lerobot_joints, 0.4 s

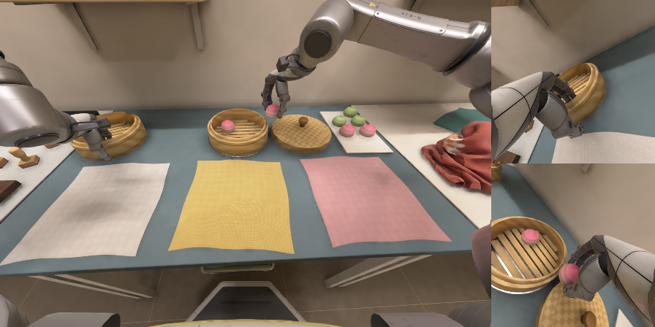R joints 93 60 -66 98 -96 70 -143, 621 -89 897, 0 0 -100, 90 44 0, 41, tips 14 21 134, 26 79 135, 7 78 135, -11 47 60. L joints 76 103 -64 132 -119 78 -97, 501 406 841, 19 10 -98, -86 -47 -22, 55, tips 13 -15 134, 25 -86 135, 7 -87 135, -11 -87 131. Torso joints 454. Base. Head 0 46. Camera 135 1 1154, 69 0 -72, 0 -100 0
{"right_j1.pos": 92.7, "right_j2.pos": 59.7, "right_j3.pos": -66.2, "right_j4.pos": 98.5, "right_j5.pos": -96.1, "right_j6.pos": 69.9, "right_j7.pos": -143.4, "right_grip.pos": 40, "right_thumb_x.pos": 13.8, "right_thumb_y.pos": 21.0, "right_thumb_z.pos": 133.6, "right_index_x.pos": 26.3, "right_index_y.pos": 78.5, "right_index_z.pos": 135.1, "right_middle_x.pos": 7.2, "right_middle_y.pos": 78.1, "right_middle_z.pos": 135.2, "right_ring_x.pos": -10.7, "right_ring_y.pos": 46.8, "right_ring_z.pos": 60.2, "left_j1.pos": 76.5, "left_j2.pos": 103.5, "left_j3.pos": -63.6, "left_j4.pos": 132.4, "left_j5.pos": -119.4, "left_j6.pos": 77.8, "left_j7.pos": -97.0, "left_grip.pos": 53, "left_thumb_x.pos": 12.8, "left_thumb_y.pos": -15.4, "left_thumb_z.pos": 134.0, "left_index_x.pos": 24.8, "left_index_y.pos": -85.9, "left_index_z.pos": 135.5, "left_middle_x.pos": 7.0, "left_middle_y.pos": -86.6, "left_middle_z.pos": 135.2, "left_ring_x.pos": -11.0, "left_ring_y.pos": -87.1, "left_ring_z.pos": 131.0, "t1.pos": 454.4, "forward.pos": 0.0, "left.pos": 0.0, "turn_left.pos": 0.0, "pan.pos": 0.0, "tilt.pos": 45.9}

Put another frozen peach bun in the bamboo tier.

{"right_j1.pos": 92.0, "right_j2.pos": 51.5, "right_j3.pos": -65.4, "right_j4.pos": 90.1, "right_j5.pos": -90.7, "right_j6.pos": 65.8, "right_j7.pos": -160.4, "right_grip.pos": 25, "right_thumb_x.pos": 14.7, "right_thumb_y.pos": 32.3, "right_thumb_z.pos": 131.9, "right_index_x.pos": 24.7, "right_index_y.pos": 72.4, "right_index_z.pos": 134.1, "right_middle_x.pos": 7.0, "right_middle_y.pos": 73.0, "right_middle_z.pos": 134.0, "right_ring_x.pos": -10.7, "right_ring_y.pos": 46.1, "right_ring_z.pos": 60.5, "left_j1.pos": 76.4, "left_j2.pos": 103.5, "left_j3.pos": -63.7, "left_j4.pos": 132.4, "left_j5.pos": -119.5, "left_j6.pos": 77.7, "left_j7.pos": -96.9, "left_grip.pos": 53, "left_thumb_x.pos": 12.7, "left_thumb_y.pos": -14.6, "left_thumb_z.pos": 134.1, "left_index_x.pos": 24.7, "left_index_y.pos": -85.9, "left_index_z.pos": 135.5, "left_middle_x.pos": 7.0, "left_middle_y.pos": -86.6, "left_middle_z.pos": 135.1, "left_ring_x.pos": -11.0, "left_ring_y.pos": -87.2, "left_ring_z.pos": 131.0, "t1.pos": 455.4, "forward.pos": 0.0, "left.pos": 0.0, "turn_left.pos": 0.0, "pan.pos": 0.0, "tilt.pos": 45.8}
